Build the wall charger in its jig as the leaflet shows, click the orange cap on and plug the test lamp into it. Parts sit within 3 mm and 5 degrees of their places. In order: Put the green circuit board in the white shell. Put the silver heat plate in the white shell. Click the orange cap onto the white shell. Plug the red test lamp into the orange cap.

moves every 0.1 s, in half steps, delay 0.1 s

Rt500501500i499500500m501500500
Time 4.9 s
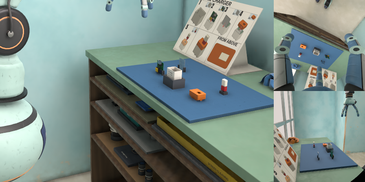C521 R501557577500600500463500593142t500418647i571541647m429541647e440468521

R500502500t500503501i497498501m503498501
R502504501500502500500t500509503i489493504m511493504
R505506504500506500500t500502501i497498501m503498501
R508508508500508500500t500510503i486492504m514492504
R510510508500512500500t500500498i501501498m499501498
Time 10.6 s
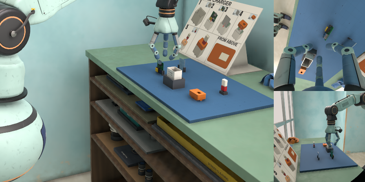C521 R530611637500600500591500540037t500473645i523513645m478513645e476527572

R492512536500502500500t500500501i500500501m500500501
R492508531t500504499i494497499m506497499
R493506521t500499501i501501501m499501501
R495502513t500505499i495497499m505497499
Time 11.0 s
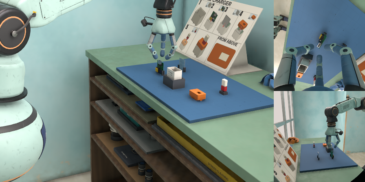C521 R528613643500600500592500540030t500476645i519511645m481511644e475535576

R497500507t500497502i504502502m495502502
hold
Ri505503502m495503502
hold
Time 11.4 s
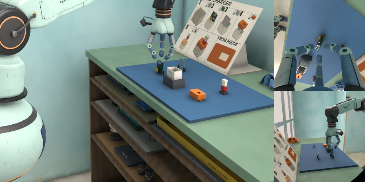C521 R528613644500600500592500540037t500473647i523513646m477513646e475536577

Rt500501500
R500502500t500501500
R498504499i499500500m501500500
R497506501500498500500
R499508502t500501500
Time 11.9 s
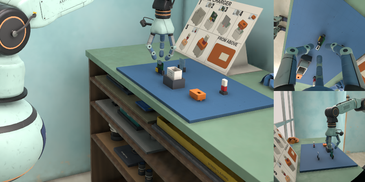C521 R527614644500600500592500540037t500474647i523513647m477513646e475536577

R499512502500498500500t500503499i497498499m503498499
R499514502500498500500t500502500i499499500m500499500
R499516502500498500500t500503499i497498499m503498499
R498516504500496500500t500506498i494496498m506496498
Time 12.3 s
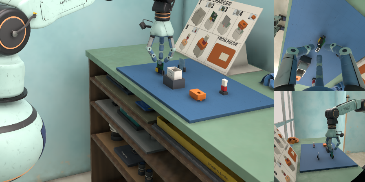C521 R527617645500600500591500541032t500476646i521512646m479512646e475538577

R500514504t500502499i498499499m502499499
R501512503t500499501i501500501m499501501
R500512500500498500500m498501502
R500508500
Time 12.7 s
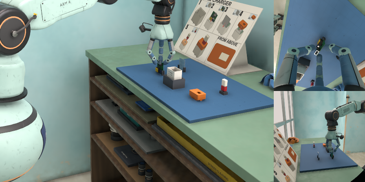C521 R527620645500600500590500543029t500478646i519511646m480511646e475541578

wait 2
Rt500501500i499500500m501500500
hold
R501500503m501499500
Rt500503499i497498499m503498499
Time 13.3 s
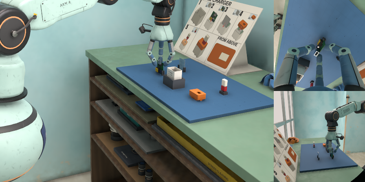C521 R527620645500600500590500544029t500478647i519511646m481511647e475541578

R502500501t500506498i493496497m508495497
Rt500503499i497498499m504498499
Rt500506498i493496497m507496497
Rt500501500i500500501m500499500
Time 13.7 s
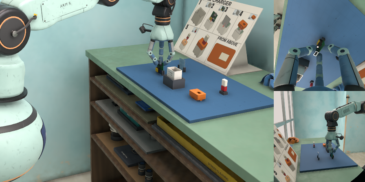C521 R528620646500600500590500544019t500482646i515509645m486508645e475542578

Rt500504498i495497498m505496497
Rt500508496i492495496m509494495
Rt500511495i488492493m512492493
Rt500512494m511492493
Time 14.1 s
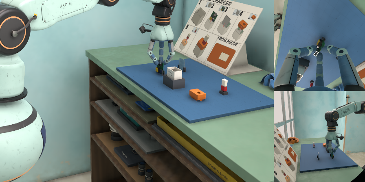C521 R528620646500600500590500544012t500483645i510507643m491507643e475542578

Rt500518491i486489490m515488489
Rt500517491i486489489m516489488
Rt500518491i486489489m515488489
Ri487489490m513488490
Rt500517491i488489491m511489491
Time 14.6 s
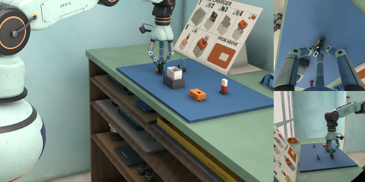C521 R527620646500600500590500543007t500483645i507507642m494507642e475542578

Rt500516492i489490492m511489492
Rt500515493i490490493m509490493
R500498500i491490493
R499496502
R499494502t500514494i492491494m508490494
R500490500t500513494i492492494m508492494
R500486500t500512494i493493494
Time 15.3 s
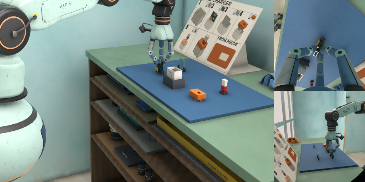C521 R527620646500600500590500543008t500483646i507507642m494507642e475541578

R500484500t500511494i494494495m506493495
R502484501t500510495i495494496m505493496
R502484501i496495497
R500484500i495494497m505494496
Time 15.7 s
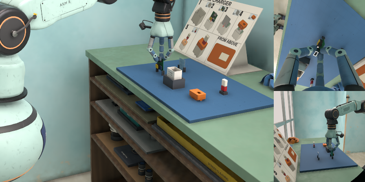C521 R527616646500600500590500544008t500483645i507507642m494507643e475540578

R500484500i495494496
R500486500m505493496
R503488499
R503490499
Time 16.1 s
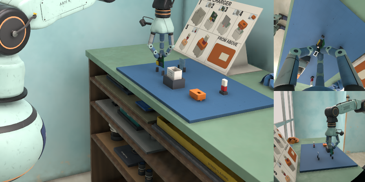C521 R527613646500600500590500544008t500483645i507507642m494507643e475539577

R500492500
hold
hold
hold
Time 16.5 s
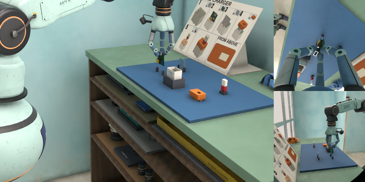C521 R528612646500600500590500544008t500483645i507507642m494507643e475538577

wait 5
R500498500
R500494500
R501490498
R502488496
R502486494
